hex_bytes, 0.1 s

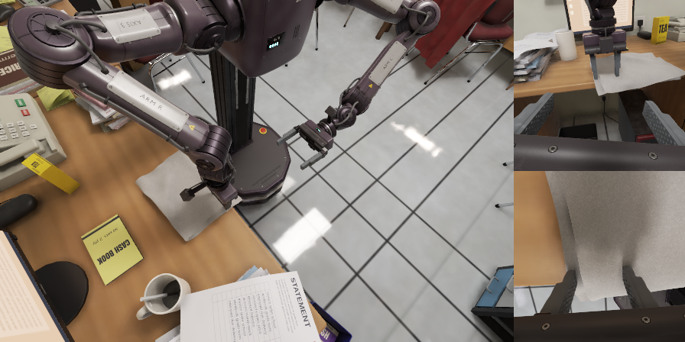R -70 696 277, -1 100 0, -66 0 75, 56. L 147 622 405, -81 17 -56, -54 17 83, 110. Camera 712, 5 88 48, 100 -6 0

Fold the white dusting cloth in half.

8008008008008008007DD800800800800800800000
